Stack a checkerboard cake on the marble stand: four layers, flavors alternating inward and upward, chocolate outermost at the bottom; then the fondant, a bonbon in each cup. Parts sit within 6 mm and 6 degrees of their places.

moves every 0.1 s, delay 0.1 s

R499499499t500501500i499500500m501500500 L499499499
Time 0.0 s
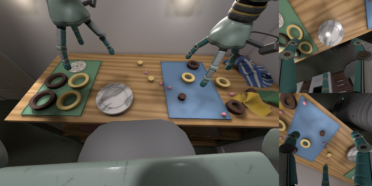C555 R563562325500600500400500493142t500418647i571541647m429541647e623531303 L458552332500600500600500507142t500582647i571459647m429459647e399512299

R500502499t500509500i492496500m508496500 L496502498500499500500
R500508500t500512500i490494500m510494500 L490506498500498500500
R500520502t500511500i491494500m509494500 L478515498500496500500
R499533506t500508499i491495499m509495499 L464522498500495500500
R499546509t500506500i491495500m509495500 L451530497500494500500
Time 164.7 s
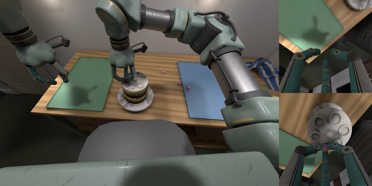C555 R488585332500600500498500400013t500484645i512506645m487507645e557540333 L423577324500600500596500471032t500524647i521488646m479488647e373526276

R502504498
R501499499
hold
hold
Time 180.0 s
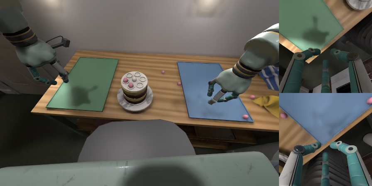C555 R589597314499600500524500403028t500478647i520511646m481511647e646549269 L423577324500600500596500471032t500524647i521488646m479488647e372527276

R567520488
R566521488
R565520489
R563521491
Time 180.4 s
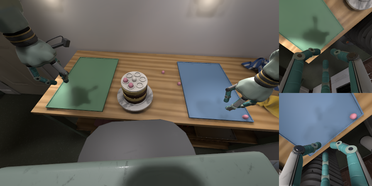C555 R608603311499600500524500403028t500478647i520511646m481511647e649551253 L423577324500600500596500471032t500524647i521488646m479488647e372527276

R561521492
R555519493e501501476
R548515493e500502482
R536510493e500502487
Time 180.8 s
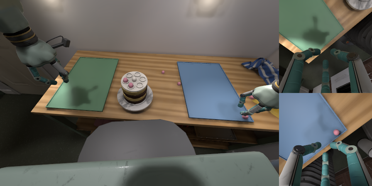C555 R629610309499600500524500403028t500478647i520511646m481511647e649551241 L423577324500600500596500471032t500524647i521488646m479488647e372527276

R526506494e501501491
R514503496e500501496
hold
hold
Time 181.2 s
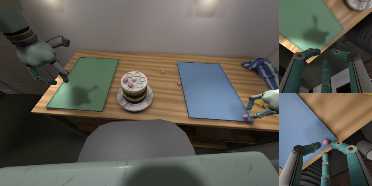C554 R640614307499600500524500403028t500478647i520511646m481511647e649552237 L423577324500600500596500471032t500524647i521488646m479488647e372527276

hold
hold
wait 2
R497498499
hold
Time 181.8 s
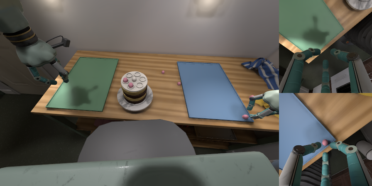C555 R640614307500600500524500403028t500478647i520511646m481511647e649552237 L423576324500600500596500471032t500524647i521488646m479488647e372526276

hold
hold
hold
R499505499t500493500i506503500m494504500
R498511499
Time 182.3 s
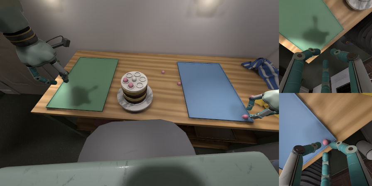C555 R639614307500600500524500403029t500478647i520511646m481511647e649552237 L423576324500600500596500471032t500524647i521488646m479488647e372526276

R497519499m495503500
R497522500
R498520499
R499514500
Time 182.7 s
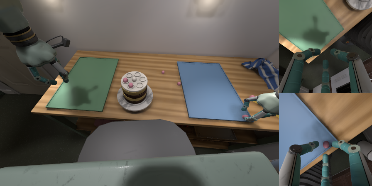C555 R639620307500600500524500403042t500471647i525514646m475514647e649552238 L423576324500600500596500471032t500524647i521488646m479488647e372526276

R500507499
hold
hold
hold
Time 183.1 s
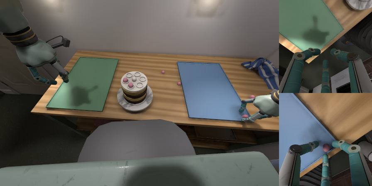C555 R639623307500600500524500403042t500471647i525514646m475514647e649552238 L423576324500600500596500471032t500524647i521488646m479488647e372526276

Rt500505500i497498500m504498500
Rt500512500i490495500m510494500
Rt500512500i490495500m510494500
Rt500506500i491495500m506496500
Rt500504500i496497500m505497500
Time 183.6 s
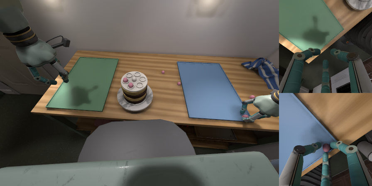C555 R639623307500600500524500403025t500481647i519511647m482510647e649552238 L423576324500600500596500471032t500524647i521488646m479488647e372526276

Rt500502499i499499499m502499499
Rt500507497i494497496m508496496
Rt500508497i492496496m509495495
R499498499t500506498i493496497m508496496
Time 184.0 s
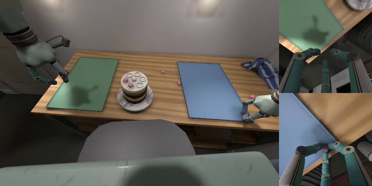C555 R639623307500600500524500403016t500485646i515508645m486508646e649552238 L423577324500600500596500471032t500524647i521488646m479488647e372526276

R499491499t500506497i491495496m509495495
R497483499
R488472501i492495496m508495496
R475464502
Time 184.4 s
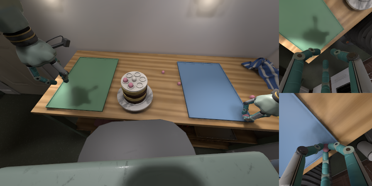C555 R638621307500600500524500403015t500486646i514508646m486508646e649552238 L423576324500600500596500471032t500524647i521488646m479488647e372526276

R460462505
R448463508500501500500
R440468510t500507497i491495495m510495495
R437472511t500508496i489494494m511494494
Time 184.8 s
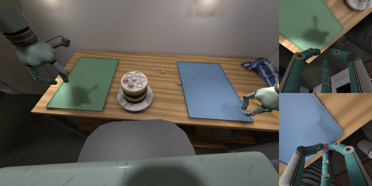C554 R628610309500600500524500403015t500486646i514508646m486508646e649551241 L423576324500600500596500471032t500524647i521488646m479488647e372526276

R434476510500501500500t500509496i488494494m512493494
R432477509
R431478509500501500500e489494562
R431477510500501500500e484490566
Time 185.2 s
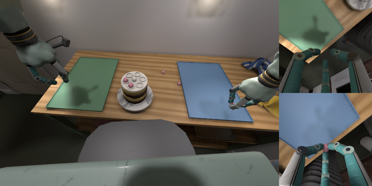C555 R607602312500600500522500403014t500486646i514508645m487508646e648551256 L423577324500600500596500471032t500524647i521488646m479488647e372526276

R432476510
R432476510500502501500
R434476510t500508496i490494495m511494494
R435477511
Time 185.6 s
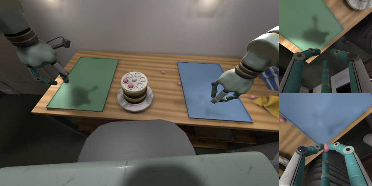C555 R581594316500600501521501402014t500486646i514508645m487508646e640547284 L423577324500600500596500471032t500524647i521488646m479488647e372527276

R435478511499501500500t500507497i491494495m510495495
R433478511500501500500
R432478510500502500500
R432477509i490495495
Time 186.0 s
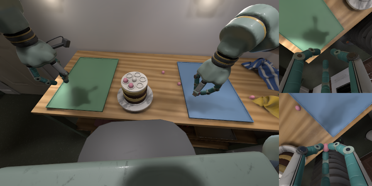C555 R560587319501600500519500402014t500486646i514508645m487508646e623542306 L423577324500600500596500471032t500524647i521488646m479488647e372527276

R433476509
R434476509500501501500
R434477509
R433480508500501501500
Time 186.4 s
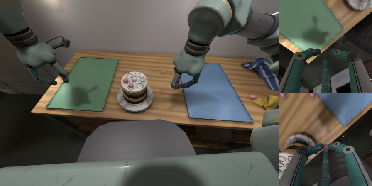C555 R540580322501600500518500402014t500486646i514508645m487508646e608538318 L423577324500600500596500471032t500524647i521488646m479488647e372527276

R433483509500501501500i491495496m509495496
R433488510
R440498510500501500500
R449509508t500506497i492495495
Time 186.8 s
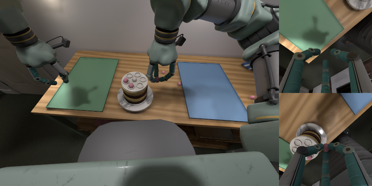C555 R515574325500600500517500401014t500486646i514508646m487508646e580532329 L423577324500600500596500471032t500524647i521488646m479488647e372527276

R466519505501501500500m508495495
R482524501501501501500i493496496m508496496
R494520500
R500513499i492495496m509495496
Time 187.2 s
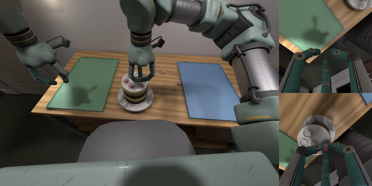C555 R504580327501600500516500401014t500486646i514508645m487508646e572536331 L423577324500600500596500471032t500524647i521488646m479488647e373527276

Rt500507497i491495496m509495495
hold
hold
hold
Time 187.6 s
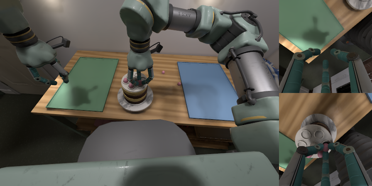C555 R503583327500600500516500401014t500486646i514508646m487508646e572538331 L423577324500600500596500471032t500524647i521488646m479488647e372527275

hold
hold
Rt500506497m508495496
hold
R503499498
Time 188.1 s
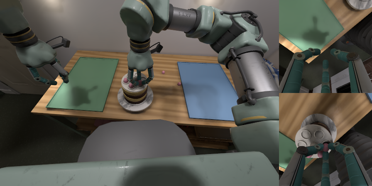C555 R504583327500600500516500401014t500486646i514508646m487508646e572538331 L423577324500600500596500471032t500524647i521488646m479488647e372527276

Ri492496496m507495496
hold
hold
hold
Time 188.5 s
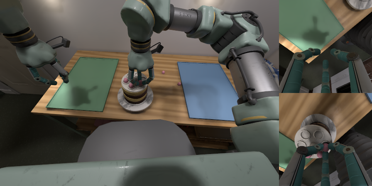C555 R504583327500600500516500401014t500486646i514508646m487508646e572538331 L423577324500600500596500471032t500524647i521488646m479488647e373527276

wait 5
R501500499
R501502499m508496496
R501505498
R501506498
R501507499
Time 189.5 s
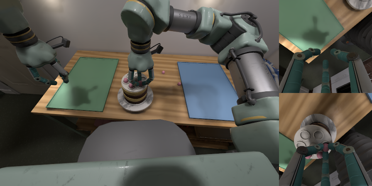C555 R504584327500600500516500401014t500486646i514508646m487508646e572538332 L423577324500600500596500471032t500524647i521488646m479488647e373527276

R501507499
R501506499
R501504499
R501499499
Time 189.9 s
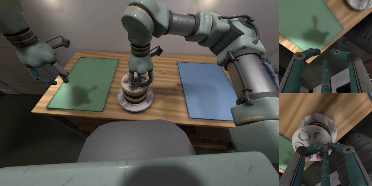C555 R504586327500600501515501401014t500486646i514508645m487508646e572540332 L423577324500600500596500471032t500524647i521488646m479488647e372527276

Ri492495495m509495495
hold
hold
hold
hold
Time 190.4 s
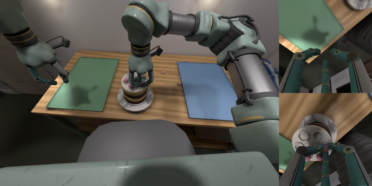C555 R504586327500600500515500401014t500486646i514508645m487508646e572540332 L423577324500600500596500471032t500524647i521488646m479488647e373527276

Rt500505498i494496497m506497497
R501498499t500501499i498499499m502499499
Rt500499500i501500500m499500500
R501496499t500498500i502501500m498501500
R501491499t500497500i503502500m497502500
R502483499500501500500t500496500i503502500m497502500
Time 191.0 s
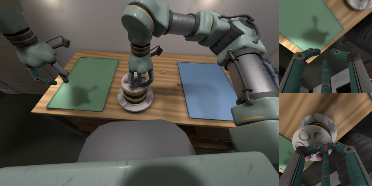C555 R504586327500600500516500401018t500484646i516509645m486509646e572540332 L423577324500600500596500471032t500524647i521488646m479488647e373527276

R506470501500504500500t500495500m497502500
R513461506500507500500i501501501m497501501
R529464515500510500500t500497501i501501501
R544477523500512500500
